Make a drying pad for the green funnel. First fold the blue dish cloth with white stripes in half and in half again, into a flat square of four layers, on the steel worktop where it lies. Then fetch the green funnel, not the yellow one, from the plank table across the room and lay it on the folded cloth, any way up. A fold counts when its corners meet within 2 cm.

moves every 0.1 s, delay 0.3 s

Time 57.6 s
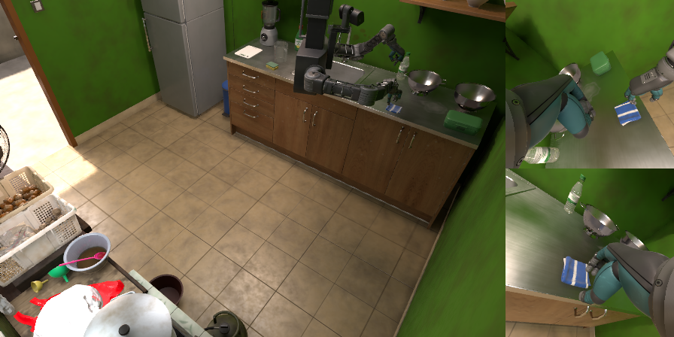C543 R734815738508599506580490559044t515518625i523576625m507576625r490540566e655749653 L737764775500600500410500543000t521456580i518455624m507457574r490460566e694777849

R485488460499511502500t501511498i500494499m500495499r500500498e478489472
R483485455499512502500t500499500i500500501m500499500r500500501e473487469
R483484452499513502500t500505500i500497500m500496500r500500499e470487470
R482485451499513503500t499492501i500501500m500500501r500500501e468489471
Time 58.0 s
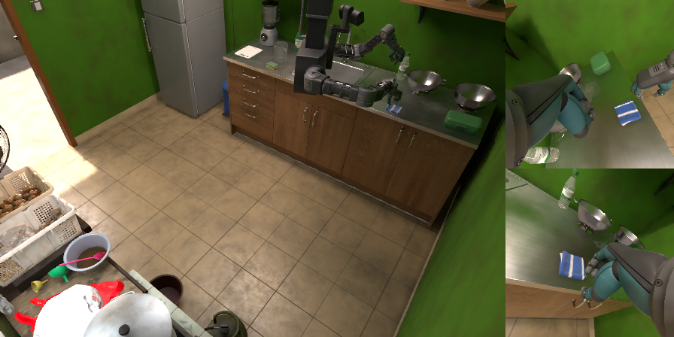C543 R732813732508600505584491553032t516526623i523573625m507573625r490540565e651747648 L737764775500600500410500543000t521456580i518455624m507457574r490460566e694777849

R482484451499513503500t499493501r500500501e467491473
R482483451499514503500e465491474
R482484451499514502500e465494477
R482485451499513502500e464494479
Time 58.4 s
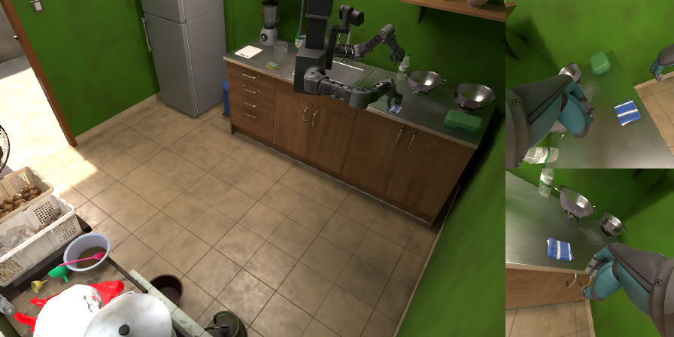C543 R723806711505600503593494535030t515526624i523571625m507571625r490540565e639743636 L737764774500600500410500543000t521456580i518455624m507457574r490460566e694777849

R483484451499513502500
R484485453499513503500
R484486458499512503500
R488489467499509502500
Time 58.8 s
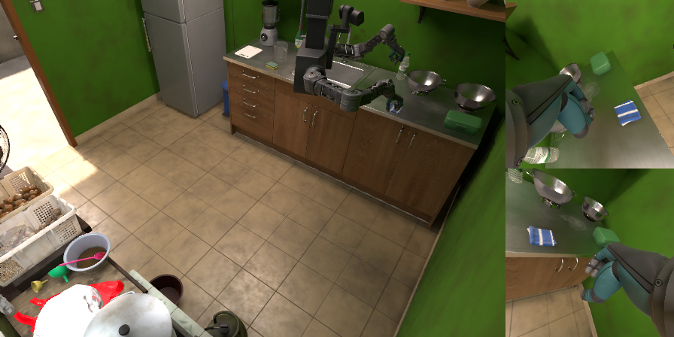C543 R715800691503600501598497517035t515522624i524572625m507571625r490540566e624740627 L737764774500600500410500543000t521456580i518455624m507457574r490460566e694777849

R491493477500506501500
R496497488500503501500
R499499495
hold
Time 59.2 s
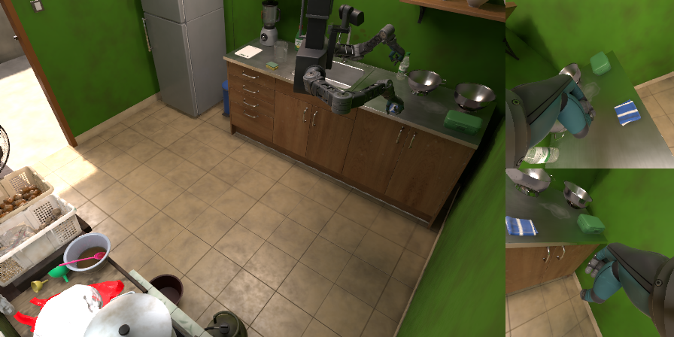C543 R709795677501600500600499503035t515522624i524572625m507571625r490540566e611740621 L737764774500600500410500543000t521456580i518455624m507457574r490460566e694777849

hold
hold
B500500499
B500498497
B499497494
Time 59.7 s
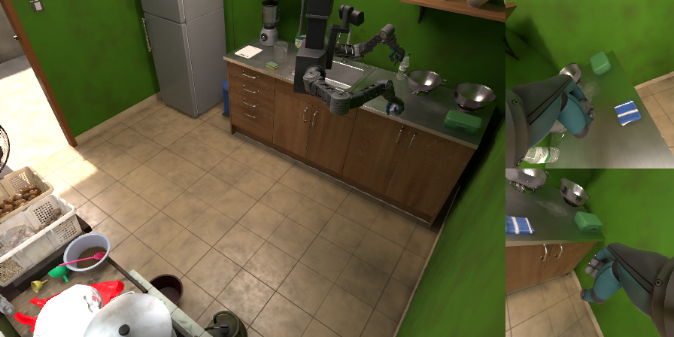C543 R708794673500600500600500500035t515522624i524572625m507571625r490540566e609740621 L737764774500600500410500543000t521456580i518455624m507457574r490460566e694777849

B498495491
R499500500 B497493488
B496490484
B496488481
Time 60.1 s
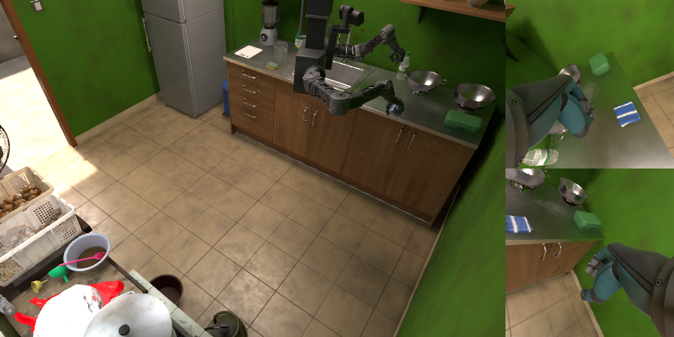C543 R707794672500600500600500499035t515522624i524572625m507571625r490540566e608740620 L736764772500600500410500544000t521456580i518455624m507457574r490460566e695777848

B496486478
B495484475
B494482472
B493479469
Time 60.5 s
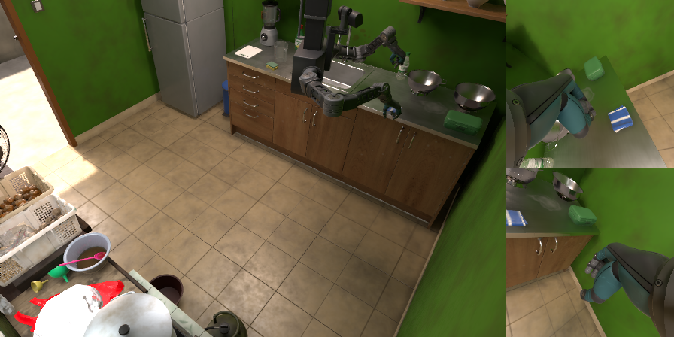C543 R700794663500600500600500495035t515522624i524572625m507571625r490540566e599740617 L734764762500600500412500548000t521456580i518455624m507457574r490460566e696777841

B493476466
B494472463
B494469460
B493466458
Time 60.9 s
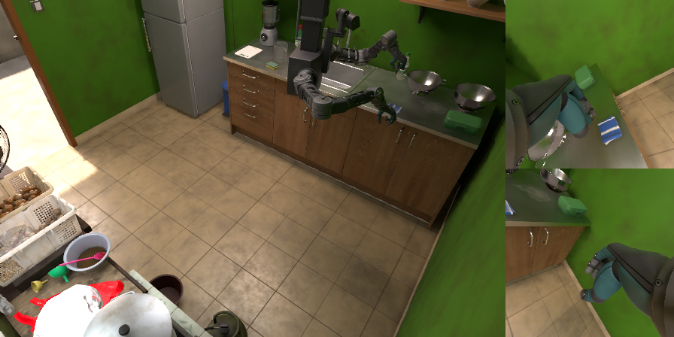C543 R689794651500600500599500488035t515522624i524572625m507571625r490540566e584740611 L730764747500600500416500554000t521456580i518455624m507457574r490460566e697777827

B493463455
B495460453
B496457451
B497453448
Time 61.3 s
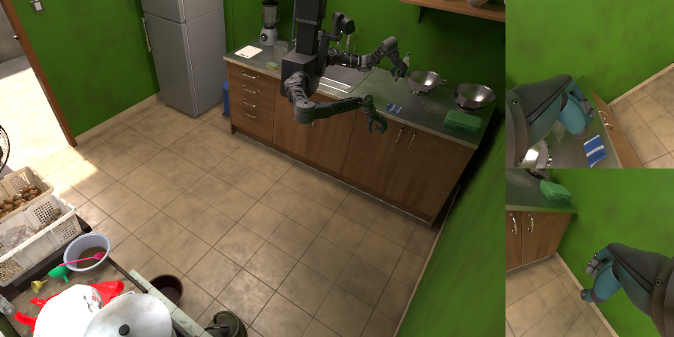C543 R666794628500600500597500475035t515522624i524572625m507571625r490540566e561740602 L719764718500600500424500564000t521456580i518455624m507457574r490460566e697777804

B498449446
B500445444
B503442442
B506439440
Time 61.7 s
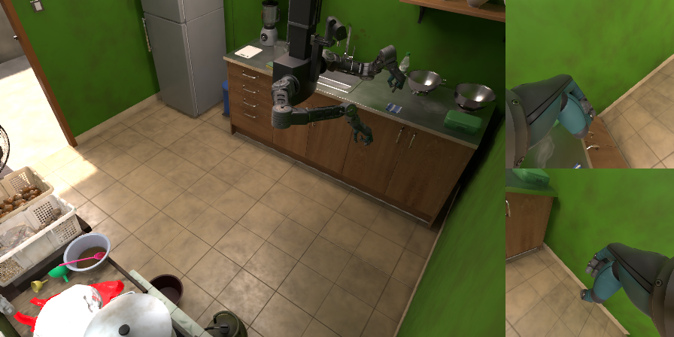C543 R639794603500600500592500462035t515522624i524572625m507571625r490540566e531740593 L704764685500600500433500575000t521456580i518455624m507457574r490460566e694777774

B508436439
B511434438
B515432436
B519430435
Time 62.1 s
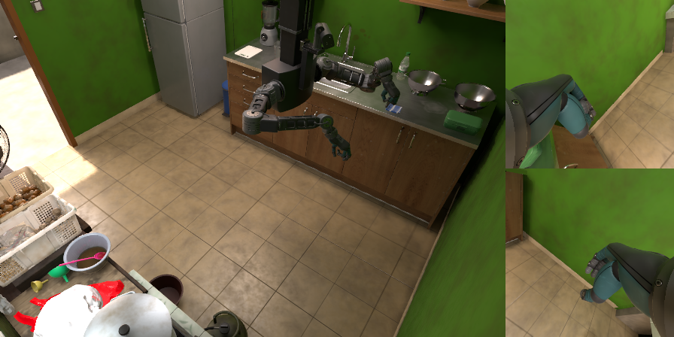C543 R603794574500600500585500447035t515522624i524572625m507571625r490540566e495740583 L681764644500600500447500585000t521456580i518455624m507457574r490460566e686777735

B522428434
R499500500 B526427433
B530428432
B535428431
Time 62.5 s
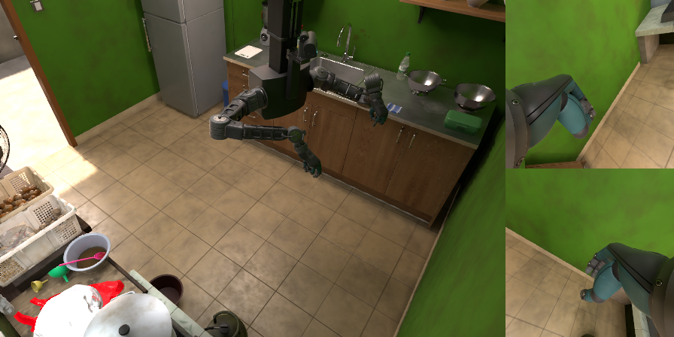C543 R560794545500600500574500433035t515522624i524572625m507571625r490540566e456740573 L649764600500600500463500593000t521456580i518455624m507457574r490460566e671777689

B539429431
B542429431
B545431431
B549434431
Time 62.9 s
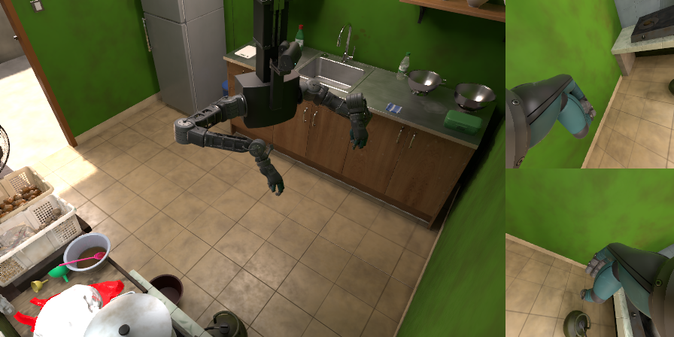C543 R513794517500600500560500420035t515522624i524572625m507571625r490540566e416740566 L611764554500600500481500598000t521456580i518455624m507457574r490460566e649777639

B552438431
B554440431
B556443432
B558448433
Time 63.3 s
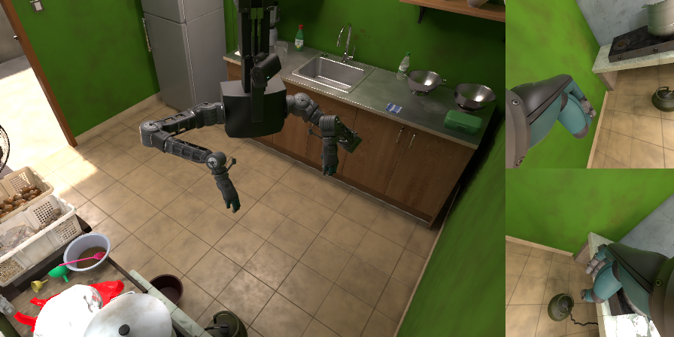C543 R464794495500600500543500410035t515522624i524572625m507571625r490540566e379740562 L568764512500600500501500600000t521456580i518455624m507457574r490460566e621777588

B559452433
B560456434
B560460435
B559464437
